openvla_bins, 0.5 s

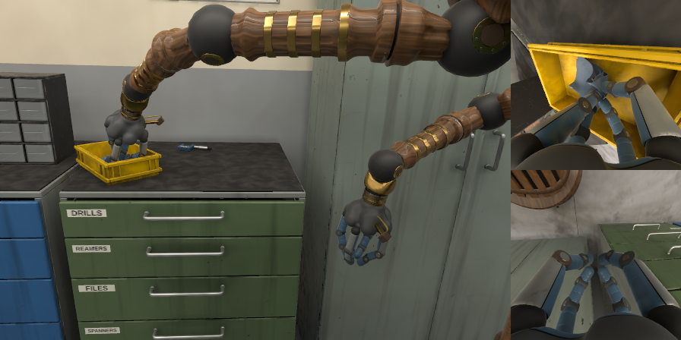R 278 241 1001, -15 90 42, -73 -39 56, 20, tips 0 -20 179, 20 0 179, 0 20 179, -19 0 179. L -448 -45 1182, -41 67 61, 90 39 18, 14, tips 0 26 178, 0 6 179, -1 -8 183, -21 0 177. Camera 1344, 3 -95 -31

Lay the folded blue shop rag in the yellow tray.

128 128 128 128 128 128 27 128 128 128 128 128 128 128 128 128 128 128 128 132 141 127 116 131 116 0 128 130 129 129 128 129 128 127 129 128 128 128
